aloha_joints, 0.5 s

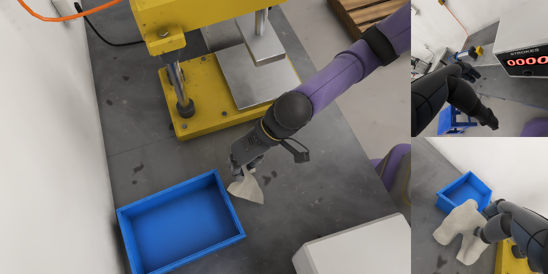R joints -8 22 27 105 8 -72 27, 355 -545 137, -1 0 -100, 70 -71 0, 0, tips 17 38 104, 26 48 106, 7 48 106. L joints 32 1 -65 110 -1 -109 65, 353 -42 226, -8 0 -100, -100 0 8, 83, tips 17 11 104, 26 -92 107, 7 -92 107. Torso joints 499. Camera 618 -421 868, -35 -30 -89, -48 87 -11
[0.565, 0.012, -1.136, 1.924, -0.023, -1.897, 1.130, 1.00, 0.017, 0.011, 0.104, 0.026, -0.092, 0.107, 0.007, -0.092, 0.107, -0.143, 0.382, 0.469, 1.838, 0.136, -1.256, 0.474, 0.00, 0.017, 0.038, 0.104, 0.026, 0.048, 0.106, 0.007, 0.048, 0.106, 0.499]

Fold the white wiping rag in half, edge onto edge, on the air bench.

[0.566, 0.012, -1.136, 1.923, -0.023, -1.897, 1.131, 1.00, 0.017, 0.011, 0.104, 0.026, -0.092, 0.107, 0.007, -0.092, 0.107, -0.301, 0.248, 0.443, 1.919, 0.057, -1.133, 0.499, 0.00, 0.023, 0.070, 0.082, 0.026, 0.025, 0.090, 0.007, 0.035, 0.100, 0.499]
